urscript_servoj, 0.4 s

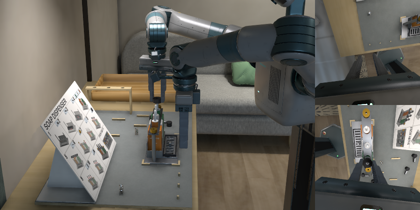R joints 105 51 -94 127 -78 91 -164, 474 -235 1040, 0 0 -100, 86 -51 0, 32. L joints 129 38 -124 117 -66 71 -135, 519 200 1068, 0 0 -100, -36 -93 0, 40. Torso joints 700. Base. Camera 932 1351 1661, -26 -89 -37, -96 28 -1
servoj([1.8307, 0.8924, -1.6338, 2.2162, -1.3623, 1.5855, -2.8565]) # right
rq_move(191) # right
servoj([2.2533, 0.6682, -2.1607, 2.0489, -1.1482, 1.2380, -2.3538]) # left
rq_move(175) # left
set_torso([0.700])
set_base([0.000, 0.000, 0.0000])

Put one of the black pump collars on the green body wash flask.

servoj([1.8153, 0.8948, -1.6396, 2.2204, -1.3807, 1.5769, -2.8556]) # right
rq_move(211) # right
set_base([0.000, 0.000, 0.0004])
